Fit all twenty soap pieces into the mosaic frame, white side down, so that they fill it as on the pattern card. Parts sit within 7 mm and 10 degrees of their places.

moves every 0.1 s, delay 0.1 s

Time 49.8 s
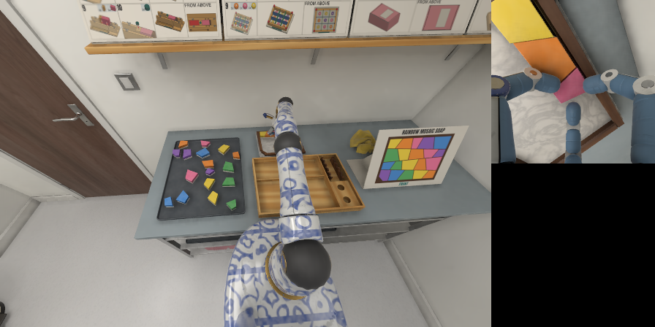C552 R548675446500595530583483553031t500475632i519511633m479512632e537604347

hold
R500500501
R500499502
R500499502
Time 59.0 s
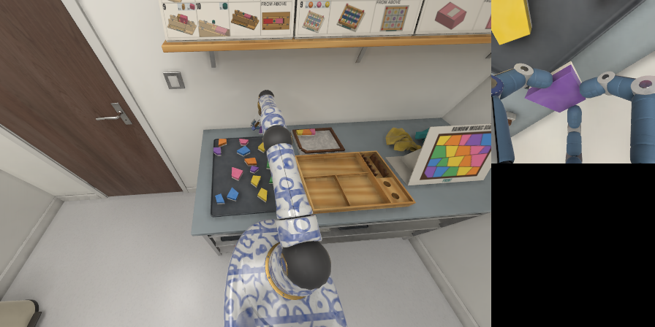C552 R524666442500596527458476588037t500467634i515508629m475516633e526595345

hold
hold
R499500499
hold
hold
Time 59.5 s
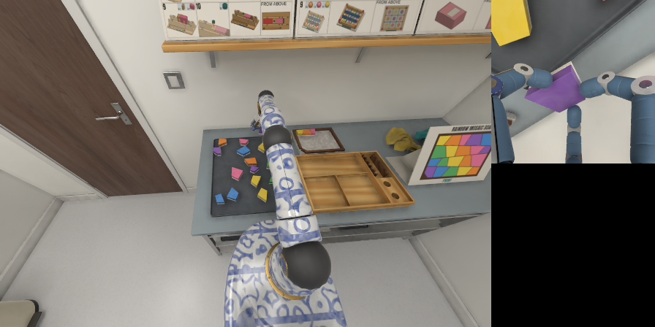C552 R524666442500596527458476588037t500467634i515508629m475516633e526595345

hold
R500499500 B500498500
B500492500
B500484500
B500475500
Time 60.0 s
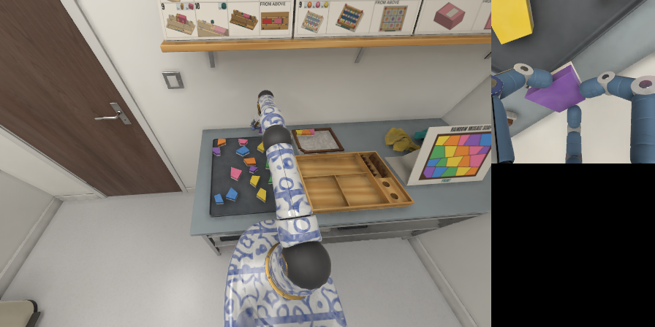C552 R524666442500596527458476588037t500467634i515508629m475516633e525595345

B501467500
B501459500
B500453500
B500447500
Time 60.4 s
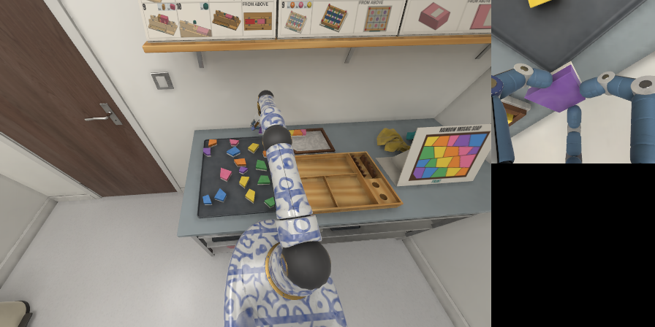C552 R524666442500596527458476588037t500467634i515508629m475516633e524595344

B501443500
B501440500
B501438500
B501437500
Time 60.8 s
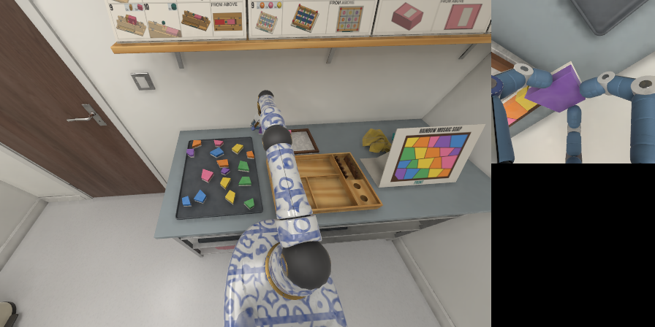C552 R524666442500596527459476588037t500467634i515508629m475516633e523595344

B500438500
B500441499
B501445500
B501450500
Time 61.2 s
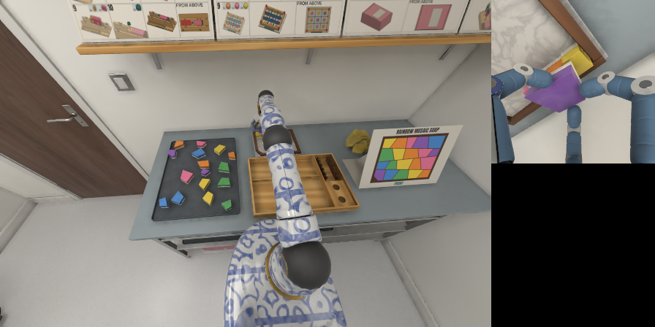C552 R523666442500596527459475588037t500467634i515508629m475516633e523595345

B500455500
B500462500
B501469500
B501478500
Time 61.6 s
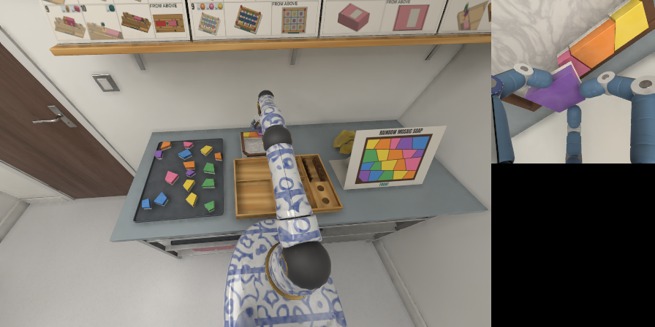C552 R523666442500596527459475588037t500467634i515508629m475516633e524595345

B500487500
hold
hold
hold
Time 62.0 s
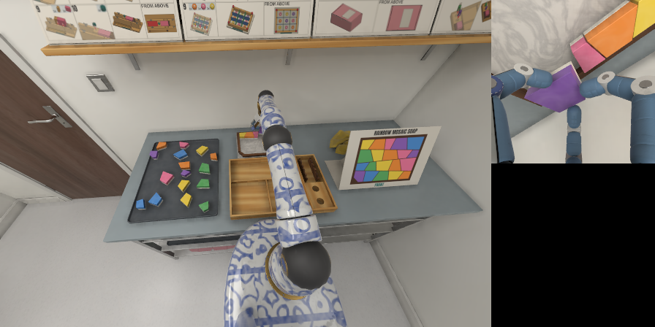C552 R523666442500596527459476588037t500467634i515508629m475516633e526595345

hold
hold
hold
R500500500
R500502500500498499500
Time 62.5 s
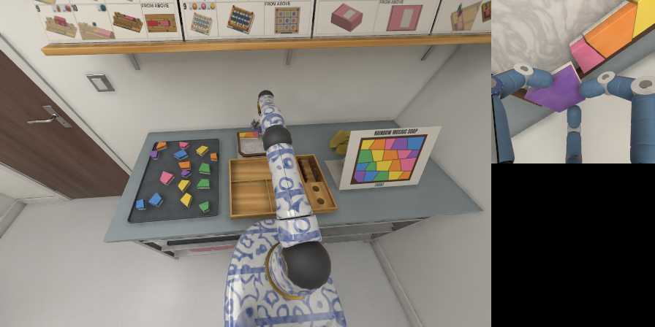C552 R524666442500596527459476588037t500467634i515508629m475516633e526595345

R499504501500496499500
R499505501500496499500
R500505501500496498500
R500505502501497498500
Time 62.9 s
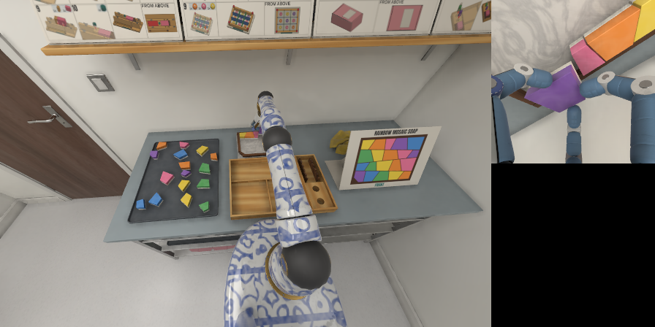C552 R523668443500596527455476586037t500467634i515508629m475516633e526596345

R500505501
R500506500500499500500
R499505500
R499504500
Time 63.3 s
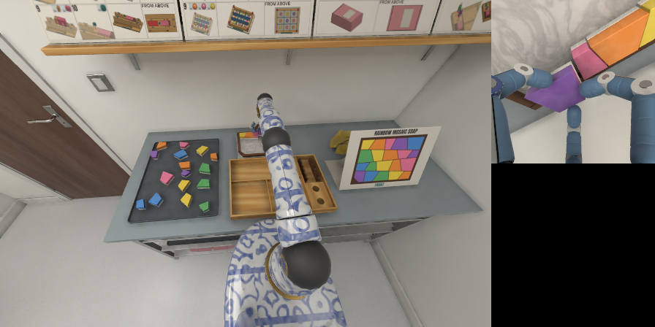C552 R523670443500596527451476584037t500467634i515508629m475516633e526598345

R498504500
R498504499
R499505500
R500505500
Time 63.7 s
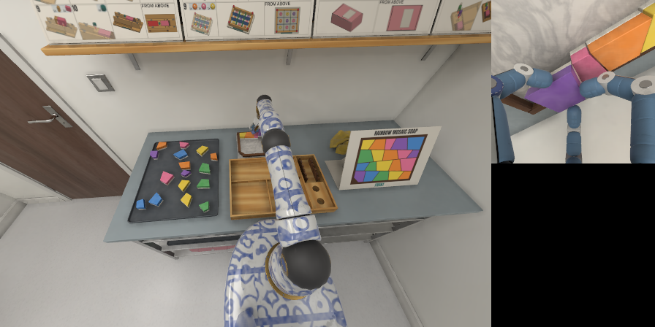C552 R523672443500596527451477584037t500467634i515508629m475516633e526599345

R500506500
R500505501
R500504502
R500503501500499500500
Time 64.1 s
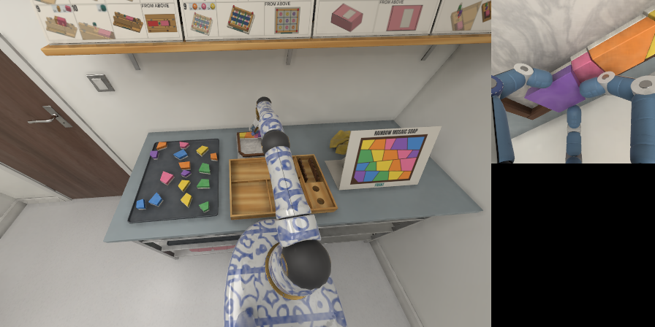C552 R522675443500596527451477584037t500467634i515508629m475516633e526601346

hold
R500499500
hold
hold
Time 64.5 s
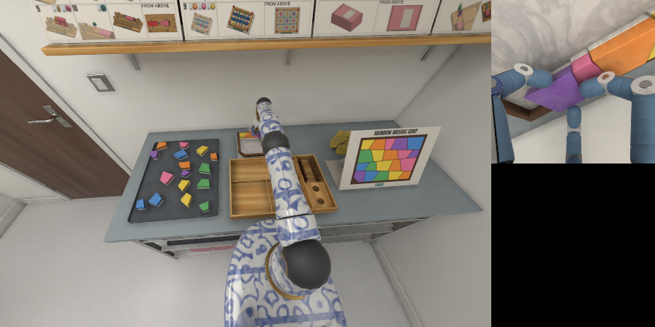C552 R522676444500596527451477584037t500467634i515508629m475516633e526602346

hold
hold
R501499500
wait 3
R500500500t500504499m504495497
Rt500499500m501500500
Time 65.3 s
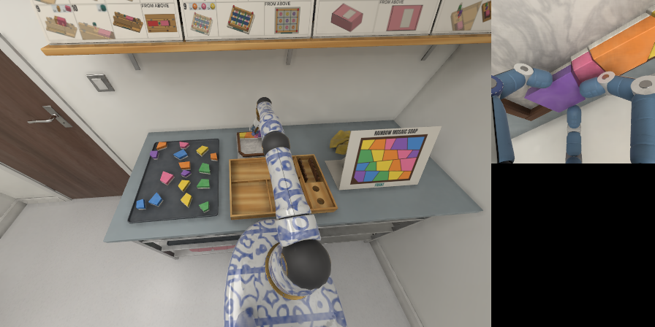C552 R523676444500596527451477584037t500467634i515508629m475516633e526603346

Ri501501500m499500500
Rt500498502i502501500m498501500
Rt500497504i506503501m496502502
Rt500496506i514508508m494503505
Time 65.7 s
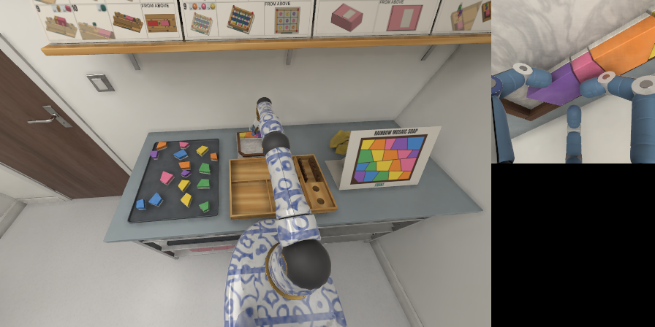C552 R523676444500596527451477584039t500465635i515509629m475516633e526603346

Rt500499502i513508508m495502504
Rt500501499i510506506
Ri506504503
Ri506503503m500499500
